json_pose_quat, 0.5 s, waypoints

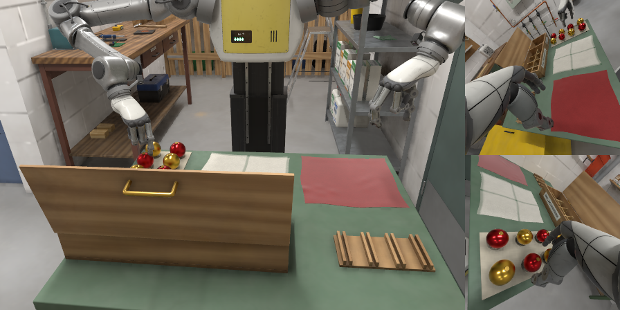R 438 -310 78, 0 0 -100, 70 72 0, 48, tips 11 7 134, 16 95 135, 6 47 81, -11 44 72. L 503 346 202, 0 0 -100, -46 89 0, 68, tips 12 -9 134, 26 -93 136, 7 -93 135, -11 -44 71. Base. Camera 1345 72 539, -88 -12 -47, -11 99 -3
{"right": {"position": [0.438, -0.310, 0.078], "rotation": [0.000, -0.375, -0.927, 0.000], "gripper": 0.048, "thumb": [0.011, 0.007, 0.134], "index": [0.016, 0.095, 0.135], "middle": [0.006, 0.047, 0.081], "ring": [-0.011, 0.044, 0.072]}, "left": {"position": [0.503, 0.346, 0.202], "rotation": [0.001, -0.237, 0.971, -0.002], "gripper": 0.068, "thumb": [0.012, -0.009, 0.134], "index": [0.026, -0.093, 0.136], "middle": [0.007, -0.093, 0.135], "ring": [-0.011, -0.044, 0.071]}, "base": [0.000, 0.000, 0.000]}

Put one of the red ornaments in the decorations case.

{"right": {"position": [0.438, -0.310, 0.035], "rotation": [0.000, -0.375, -0.927, -0.001], "gripper": 0.035, "thumb": [0.012, 0.011, 0.134], "index": [0.016, 0.089, 0.135], "middle": [0.006, 0.047, 0.080], "ring": [-0.011, 0.044, 0.071]}}
